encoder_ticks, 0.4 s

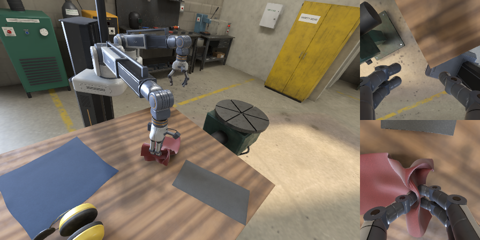R joints 52 94 223 0 -92 51, 448 -682 82, 1 -2 -100, -22 -98 2, 0, tips 0 -12 145, 12 4 146, -12 5 146. L joints -39 103 155 0 -103 54, 482 -188 172, 0 0 -100, -97 -25 0, 59, tips 0 39 146, 12 -37 147, -12 -37 147. Torso joints 656. Camera 499 -1153 609, 3 80 -60, 99 7 14
2641,3114,223,2046,998,2624,0,0,-12,145,12,4,146,-12,5,146,1599,3222,155,2051,874,2661,59,0,39,146,12,-37,147,-12,-37,147,656

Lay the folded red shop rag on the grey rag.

2678,3115,264,2046,1035,2530,0,0,14,130,12,-15,135,-12,-15,135,1599,3222,155,2051,874,2661,59,0,39,146,12,-38,147,-12,-37,147,656
